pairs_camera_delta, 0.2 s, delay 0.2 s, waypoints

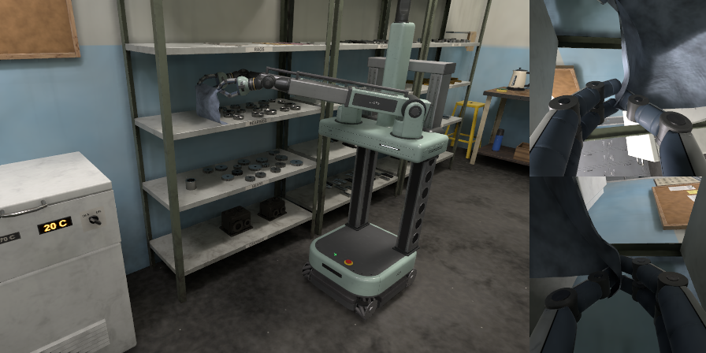R -342 -492 1897, -92 27 -29, -13 -89 -43, 0, tips 0 -6 146, 12 5 148, -12 5 147. L -217 -434 1758, -97 9 23, 16 92 35, 0, tips 0 8 146, 12 -4 148, -12 -5 148. Camera 1442, 2 -92 -38

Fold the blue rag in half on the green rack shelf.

R: position x=-22 y=+55 z=+4 rotation rx=+2.9 ry=+2.7 rz=-6.4 thumb thumb_x=+0 thumb_y=+15 thumb_z=-8 index index_x=+0 index_y=-13 index_z=-6 middle middle_x=+0 middle_y=-12 middle_z=-5 | L: position x=-22 y=+56 z=+4 rotation rx=+0.9 ry=-1.2 rz=+1.4 thumb thumb_x=+0 thumb_y=-16 thumb_z=-7 index index_x=+0 index_y=+13 index_z=-6 middle middle_x=+0 middle_y=+13 middle_z=-6
